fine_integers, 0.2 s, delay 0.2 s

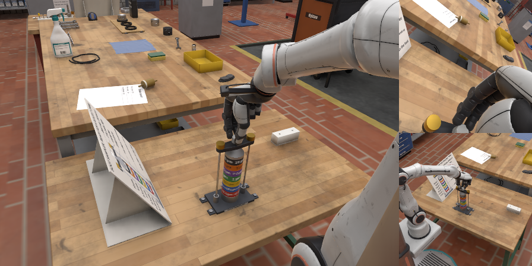R 525 -59 259, 0 0 -100, 100 -9 0, 13, tips 21 47 176, 35 79 177, 10 83 178, -14 61 80, -31 60 72. Base. Camera -100 295 725, 78 -30 -55, -34 -94 3
52493,-5909,25876,23176,21155,-30,1308,2137,4691,17636,3460,7916,17710,978,8341,17794,-1411,6097,7971,-3105,5955,7245,0,0,0

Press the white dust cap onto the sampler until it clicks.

52529,-5894,26053,23177,21160,-15,1806,2140,4395,17593,3485,8257,17638,972,8675,17769,-1431,6137,7943,-3048,5951,7242,-4,6,0
